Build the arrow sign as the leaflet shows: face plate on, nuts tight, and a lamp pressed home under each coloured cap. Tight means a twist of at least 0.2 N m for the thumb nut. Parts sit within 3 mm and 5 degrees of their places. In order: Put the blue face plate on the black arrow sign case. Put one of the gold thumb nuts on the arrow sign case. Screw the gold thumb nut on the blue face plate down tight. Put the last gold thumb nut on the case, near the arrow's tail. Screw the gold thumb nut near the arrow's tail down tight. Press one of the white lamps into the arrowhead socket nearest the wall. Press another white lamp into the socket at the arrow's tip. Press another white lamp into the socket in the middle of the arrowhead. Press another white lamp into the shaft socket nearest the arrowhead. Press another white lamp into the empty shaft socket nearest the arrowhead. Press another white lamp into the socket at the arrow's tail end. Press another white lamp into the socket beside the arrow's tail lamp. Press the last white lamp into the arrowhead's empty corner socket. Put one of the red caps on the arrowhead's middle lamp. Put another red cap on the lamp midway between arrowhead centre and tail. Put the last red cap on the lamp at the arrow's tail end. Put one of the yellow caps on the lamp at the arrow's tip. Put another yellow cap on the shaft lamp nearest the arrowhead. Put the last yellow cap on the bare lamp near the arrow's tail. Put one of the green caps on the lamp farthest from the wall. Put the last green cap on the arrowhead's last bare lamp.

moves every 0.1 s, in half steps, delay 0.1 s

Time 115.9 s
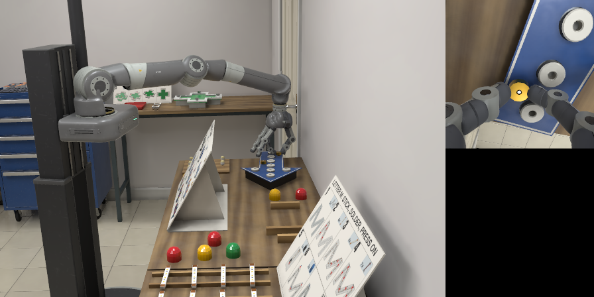C516 R554656782497600499402497479018t500478675i530597675m500519677r470607671e466564750

Rt500511496i500498501
R499502498t500505498i500499500m500492497
R499500498t500499500i500501499m500500501
R499498498t500498500m500502500
R499496498t500497500m500503500r500499500
R499496498500486500500t500497500m500503500
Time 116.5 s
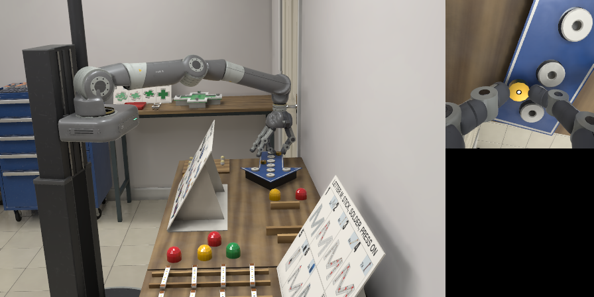C516 R554656782497600499402497480021t500476675i530596675m500520678r470608671e466563750

R500496500500464500500
R500496500500438500500t500499500i500507497m500503500r500504497
R500496500500414500500t500499500i500517491m500503500r500511493
R500496500500400500500t500499501i500520488m500503500r500514490
